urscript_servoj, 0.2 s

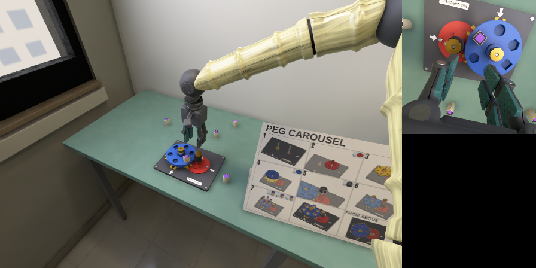R joints 124 22 52 107 118 61 101, 689 -11 115, -1 0 -100, 57 82 0, 46. Torso joints 574. Base. Head -3 41. Camera 135 -5 611, 76 -4 -65, -5 -100 0
servoj([2.1723, 0.3862, 0.9013, 1.8590, 2.0617, 1.0728, 1.7582])
rq_move(150)
set_torso([0.574])
set_base([0.000, 0.000, 0.0000])
set_head([-0.0542, 0.7072])

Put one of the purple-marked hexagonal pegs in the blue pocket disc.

servoj([2.1192, 0.4474, 0.9316, 1.7918, 2.0131, 1.1343, 1.3520])
